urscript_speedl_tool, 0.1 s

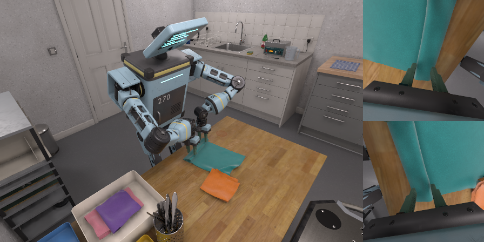R 29 853 956, 9 99 -6, 82 -11 -57, 37. L 111 854 1083, 7 100 -4, -82 9 57, 37. Base. Camera 1651, -2 54 84, 100 4 0

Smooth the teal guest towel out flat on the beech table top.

speedl(in_tool([-0.011, -0.070, 0.011, 0.19, 0.00, 0.00]), a=5) # right
rq_move(156) # right
speedl(in_tool([-0.016, 0.056, 0.015, -0.19, 0.01, -0.01]), a=5) # left
rq_move(156) # left
set_base([0.000, 0.000, 0.00])
